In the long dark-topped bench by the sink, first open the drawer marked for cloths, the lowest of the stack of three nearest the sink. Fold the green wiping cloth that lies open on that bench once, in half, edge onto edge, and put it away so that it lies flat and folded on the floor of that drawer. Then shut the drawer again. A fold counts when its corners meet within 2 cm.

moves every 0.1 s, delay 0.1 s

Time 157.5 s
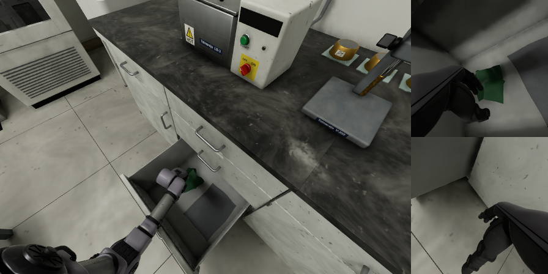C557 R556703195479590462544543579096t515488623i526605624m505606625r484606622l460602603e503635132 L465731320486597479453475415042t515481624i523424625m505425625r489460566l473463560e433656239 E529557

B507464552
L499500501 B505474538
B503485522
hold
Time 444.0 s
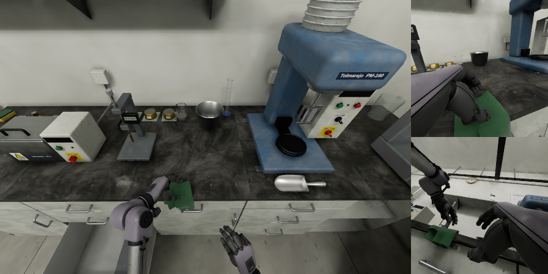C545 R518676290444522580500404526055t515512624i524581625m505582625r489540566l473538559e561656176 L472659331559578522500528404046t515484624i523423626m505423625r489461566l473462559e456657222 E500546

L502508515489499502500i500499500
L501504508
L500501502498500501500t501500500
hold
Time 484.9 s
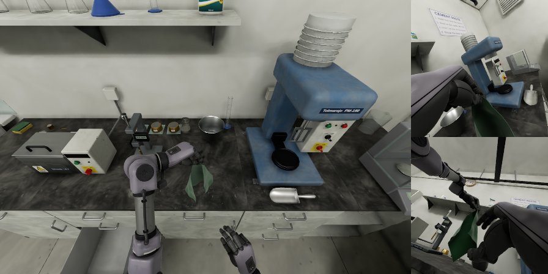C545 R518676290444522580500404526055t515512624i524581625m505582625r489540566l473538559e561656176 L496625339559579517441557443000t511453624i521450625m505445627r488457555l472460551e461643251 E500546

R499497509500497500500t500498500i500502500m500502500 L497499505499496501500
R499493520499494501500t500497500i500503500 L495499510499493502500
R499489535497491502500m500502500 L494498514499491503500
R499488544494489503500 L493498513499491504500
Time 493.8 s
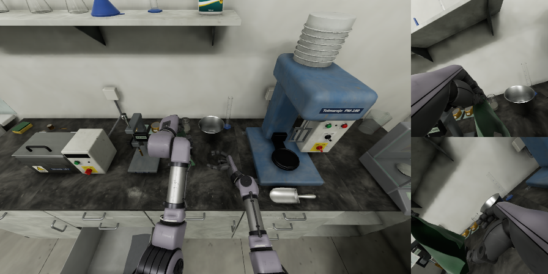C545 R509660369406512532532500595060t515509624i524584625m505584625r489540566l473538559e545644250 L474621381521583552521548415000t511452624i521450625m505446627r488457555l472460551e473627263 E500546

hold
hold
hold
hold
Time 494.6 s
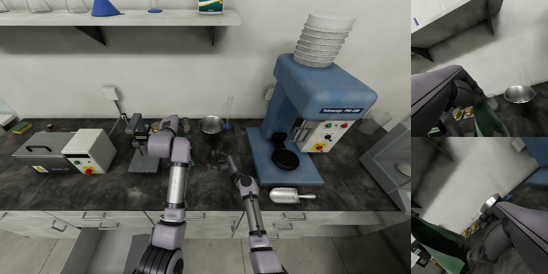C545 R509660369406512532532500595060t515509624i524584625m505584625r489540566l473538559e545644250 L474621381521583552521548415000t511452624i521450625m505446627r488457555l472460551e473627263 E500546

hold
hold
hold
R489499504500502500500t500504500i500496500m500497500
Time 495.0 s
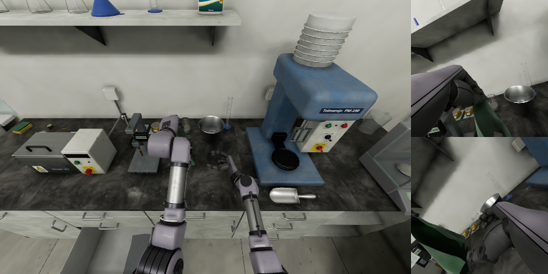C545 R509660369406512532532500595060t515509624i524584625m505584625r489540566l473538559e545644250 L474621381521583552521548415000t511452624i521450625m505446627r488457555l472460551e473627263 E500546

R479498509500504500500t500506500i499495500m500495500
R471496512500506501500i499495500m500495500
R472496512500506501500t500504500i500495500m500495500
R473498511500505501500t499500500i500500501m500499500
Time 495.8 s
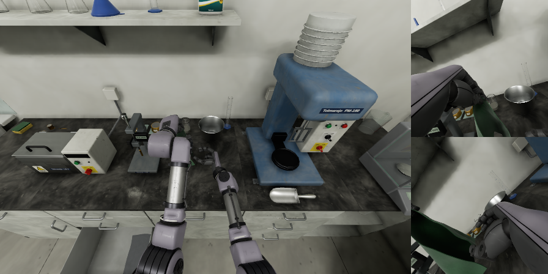C545 R491659377410510542542500591040t515520624i523575625m505576625r489540566l473538559e533637255 L474621381520583552521548415000t511452624i521450625m505446627r488457555l472460551e473627263 E500546

R489501506500502500500t500499500i500500499r500501500
R489501506i500501500
R489501506500501500500
R490501506500501500500
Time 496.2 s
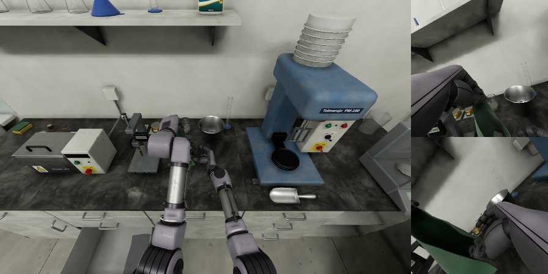C545 R487659379411510544544500590042t515518624i523576625m505575625r489540566l473538560e532633259 L474621381520583552521548415000t511452624i521450625m505446627r488457555l472460551e473627263 E500546

R490502505i500499500
R494501504500501500500
hold
hold
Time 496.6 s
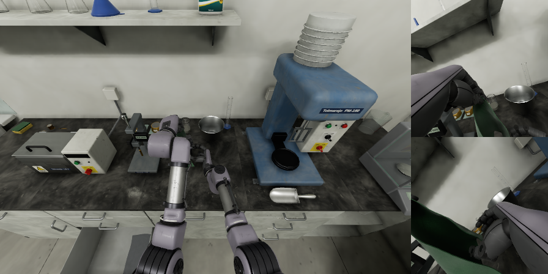C545 R483659382411510545546500589042t515518624i523576625m505575625r489540566l473538560e532628264 L474621381520583552521548415000t511452624i521450625m505446627r488457555l472460551e473627263 E500546

hold
hold
hold
hold
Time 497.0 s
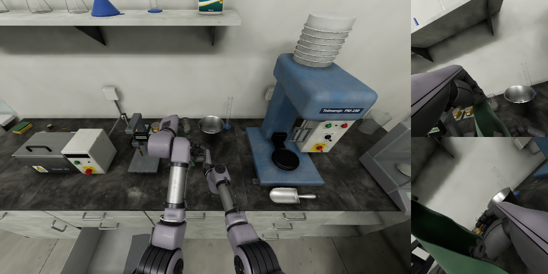C545 R483659382412510546546500589042t515518624i523576625m505575625r489540566l473538560e532628264 L474621381521583552521548415000t511452624i521450625m505446627r488457555l472460551e473627263 E500546

hold
hold
hold
R499500499t500501500i500498500m500499500
R498500499t500505500i500495500m500495500
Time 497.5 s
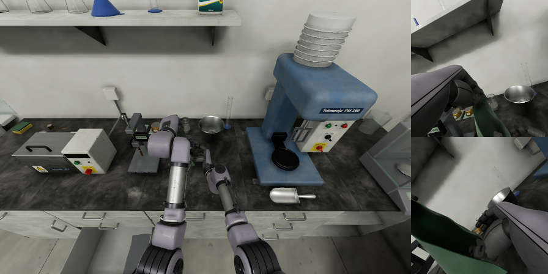C545 R483659382412510546546500589042t515518624i523576625m505575625r489540566l473538560e532628264 L474621381521583552521548415000t511452624i521450625m505446627r488457555l472460551e473627263 E500546

R497500499i500495500
R497500500t500504500i500495500m500495500
Rt500504500i500495500m500495500
Ri500495500m500495500
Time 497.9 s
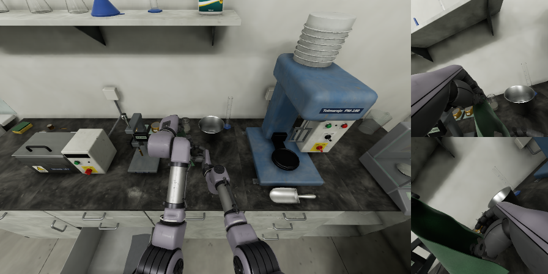C545 R481659382412510546546500589031t515523624i522569625m505569625r489540566l473538560e532628264 L474621381521583552521548415000t511452624i521450625m505446627r488457555l472460551e473627263 E500546

Rt500504500i499495500m500495500
Rt500504500i499495500m500495500
Rt500504500i499494500m500495500
Rt500504500i499494500m500495500
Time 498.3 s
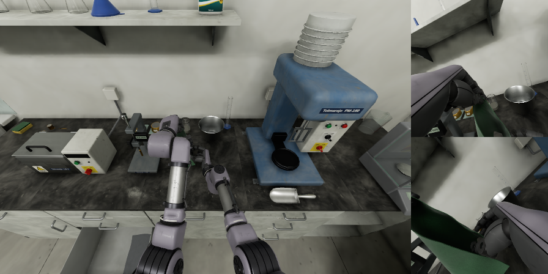C545 R481660382412510546546500589020t515527624i522563626m505563625r489540566l473538560e532628264 L474621381521583552521548415000t511452624i521450625m505446627r488457555l472460551e473627263 E500546

Rt500504500i499494500m500495500
Rt500504500i499494500m500495500
Rt500504500i499494500m500495500
Rt500504500i499493499m500495500
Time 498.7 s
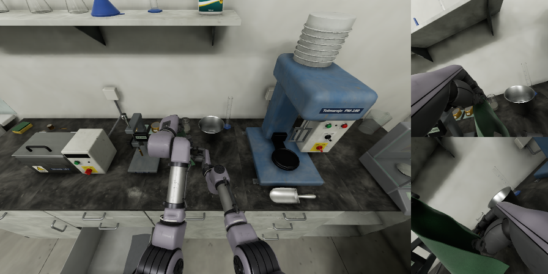C545 R481660382412510546546500589008t515532624i521555626m505556625r489540566l473538560e532628264 L474621381521583552521548415000t511452624i521450625m505446627r488457555l472460551e473627263 E500546

Rt500505500i499493499m500495500
Rt500505500m500495500
Rt500505500i500497499m500495500
Rt500506500m500495500
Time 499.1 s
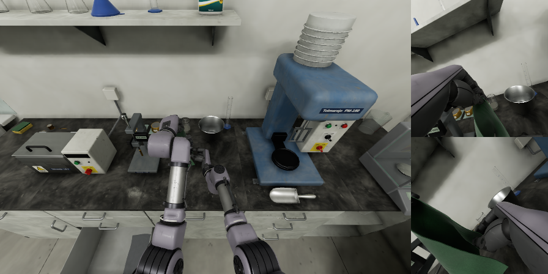C545 R481660382412510546546500589000t515536625i521550626m505550626r489540566l473538560e532628264 L474621381521583552521548415000t511452624i521450625m505446627r488457555l472460551e473627263 E500546

Rt500507499
Rt501511496i500494498m500494497l500500499
Rt504528488i499485494m500486491r500500498l500500498
Rt506542477i498477489m500479486r500500497l500500497
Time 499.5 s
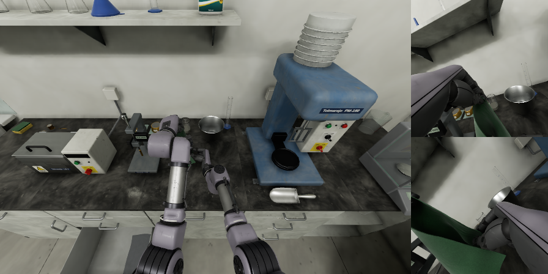C545 R481660382412510546546500589000t514537625i521550626m505548626r489540566l473538559e532628264 L474621381521583552521548415000t511452624i521450625m505446627r488457555l472460551e473627263 E500546

Rt508545473i498475487m500478485r500500497
Rr500500497l500500498
Rr500500497l500500498
Rr500500497l500500498
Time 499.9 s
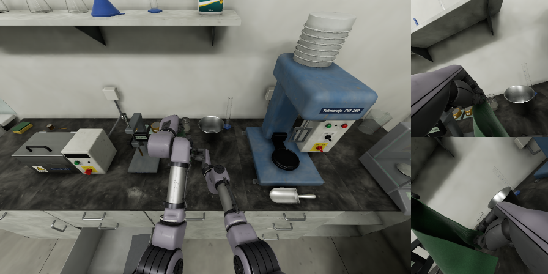C545 R481659382412510546546500589000t513539624i521550625m505546625r489540562l473538556e532628264 L474621381521583552521548415000t511452624i521450625m505446627r488457555l472460551e473627263 E500546

Rr500500497l500500498
Rr500501497l500501498
Rl500501498
Rr500501498l500501498
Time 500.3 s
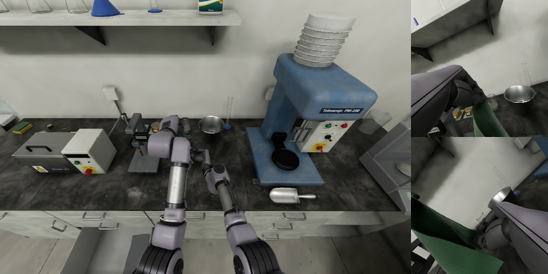C545 R481660382412510546546500589000t513539624i521550625m505546625r488541558l473538554e532628264 L474621381521583552521548415000t511452624i521450625m505446627r488457555l472460551e473627263 E500546

Rr500501498l500501498
hold
Rr500501499l500501499
hold
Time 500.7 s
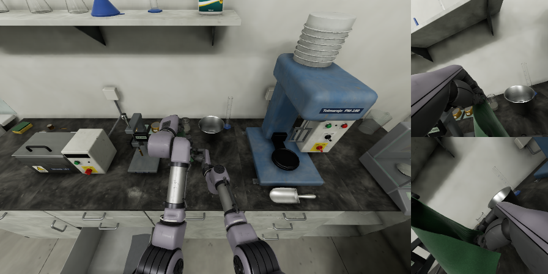C545 R481660382412510546546500589000t513539624i521550625m505546625r488542556l472540551e532628264 L474621381521583552521548415000t511452624i521450625m505446627r488457555l472460551e473627263 E500546

hold
hold
hold
hold
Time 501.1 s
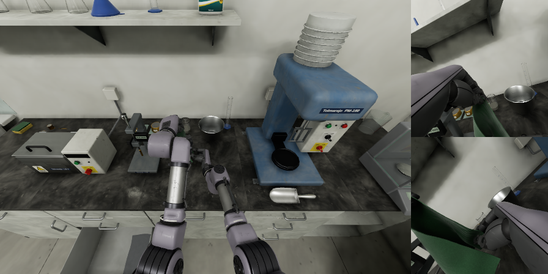C545 R481660382412510546546500589000t513539624i521550625m505546625r488543555l472540551e532628264 L474621381521583552521548415000t511452624i521450625m505446627r488457555l472460551e473627263 E500546

hold
hold
hold
hold
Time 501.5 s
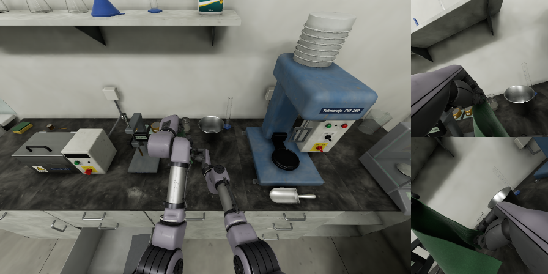C545 R481660382412510546546500589000t513539624i521550625m505546625r488543555l472540551e532628264 L474621381521583552521548415000t511452624i521450625m505446627r488457555l472460551e473627263 E500546

hold
hold
hold
hold
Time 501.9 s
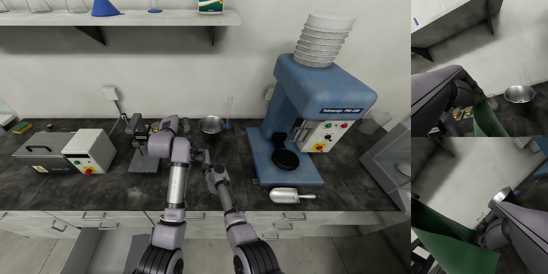C545 R481660382412510546546500589000t513539624i521550625m505546625r488543555l472540551e532628264 L474621381521583552521548415000t511452624i521450625m505446627r488457555l472460551e473627263 E500546

R503499500500499499500
R507497499500498497500 L501499500499501499500
R510495498500498496500 L501498499499502498500
R512494498500498495500 L501498498499502498500
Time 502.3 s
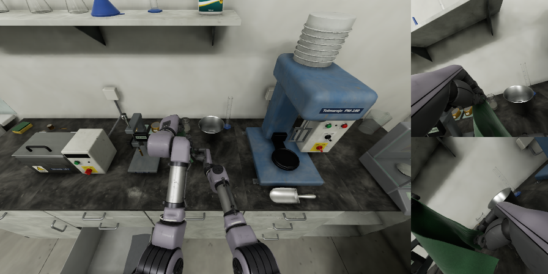C545 R483659381411512544544499590000t513539624i521550625m505546625r488543555l472540551e531629263 L475620381522583551521547414000t511452624i521450625m505446627r488457555l472460551e473627263 E500546

R515492498500498495500 L501498497498502497500
R516491497500498494500 L502498496498503497500
R517490495500497493500 L502497495498503497500
R517488493500497493500 L502497494498503496500
